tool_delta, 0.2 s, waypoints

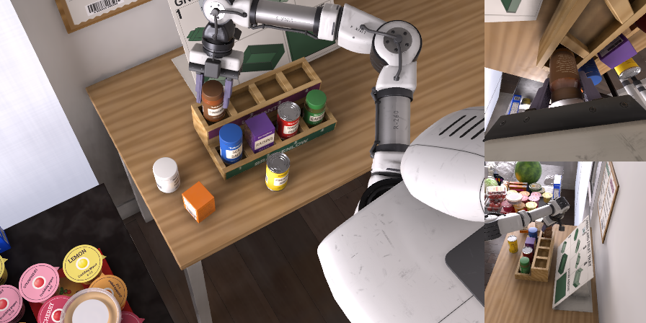R -65 1098 760, -10 90 -43, 97 0 -23, 51. Base. Camera 2067, 0 88 48, 100 0 0

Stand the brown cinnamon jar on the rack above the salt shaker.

R503500505500500500493 B500500500
